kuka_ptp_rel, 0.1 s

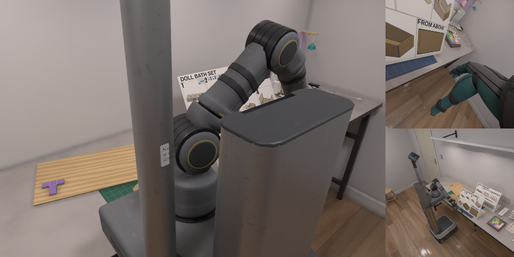R joints 104 38 17 103 25 6 -46, 104 -507 122, 0 0 -100, 30 -95 0, 81, tips 13 -9 104, 18 88 105, 3 87 105. Torso joints 595. Base. Camera -341 315 636, 69 -55 -46, -62 -79 1

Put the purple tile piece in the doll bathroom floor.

PTP_REL {A1 0.03, A2 -0.07, A3 0.05, A4 0.11, A5 0.01, A6 -0.06, A7 -0.01}
SET_base({forward 0.6, left 15.9, turn_left 0.00})
